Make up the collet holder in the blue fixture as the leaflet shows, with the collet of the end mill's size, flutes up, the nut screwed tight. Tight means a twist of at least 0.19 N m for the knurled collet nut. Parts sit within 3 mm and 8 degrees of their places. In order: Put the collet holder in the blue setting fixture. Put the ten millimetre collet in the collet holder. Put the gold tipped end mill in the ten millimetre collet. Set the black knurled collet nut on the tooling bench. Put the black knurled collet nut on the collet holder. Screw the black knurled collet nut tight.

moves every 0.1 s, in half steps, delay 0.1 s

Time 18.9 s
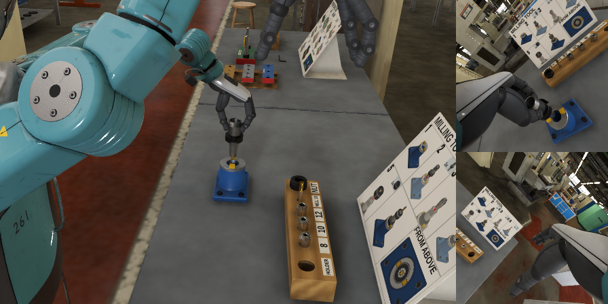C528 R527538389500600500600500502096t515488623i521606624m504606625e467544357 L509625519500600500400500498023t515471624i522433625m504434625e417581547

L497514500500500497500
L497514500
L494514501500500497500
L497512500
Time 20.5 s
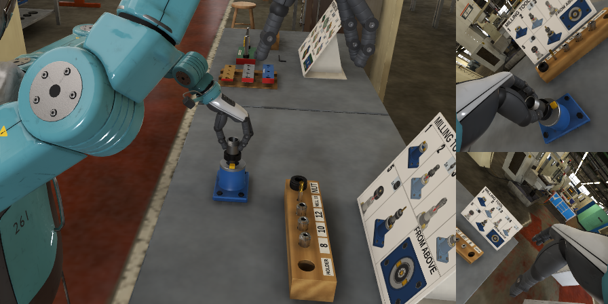C528 R527538389500600500600500502096t515488623i521606624m504606625e467544357 L508638519501600500400501498023t515471624i522433625m504434625e416583548

hold
hold
L500498497
L500500497
L501502498
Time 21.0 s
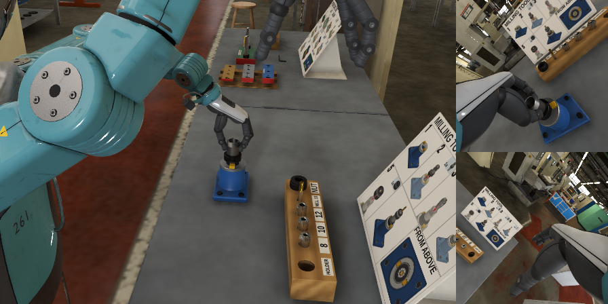C528 R527538389500600500600500502096t515488623i521606624m504606625e467544357 L508639519502600500400502498023t515471624i522433625m504434625e416584548

L501502498
L500502500t505473490m501510496
L498504499
L498504499
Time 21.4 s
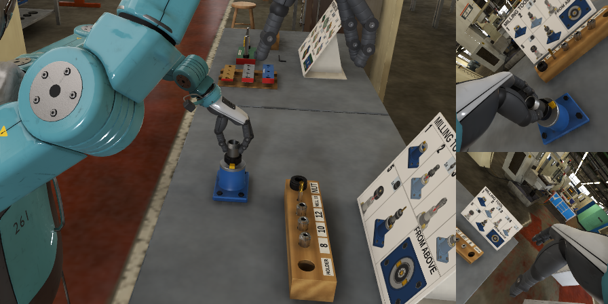C528 R527538389500600500600500502096t515488623i521606624m504606625e467544357 L508640519502600500400502498023t516472624i522433625m504435625e416584547

L498504499
L500502500
L499502502
L499504502
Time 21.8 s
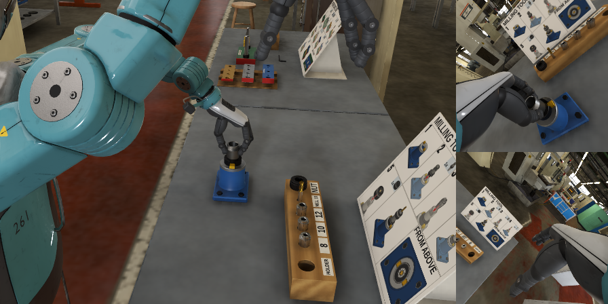C528 R527538389500600500600500502096t515488623i521606624m504606625e467544357 L508641519502600500400502498023t516472624i522433625m504435625e416584547

hold
L498502499
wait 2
Lt502486496i498510497m500505498
L500498500t500501500i500501500m500501500
Li500499500m500499500
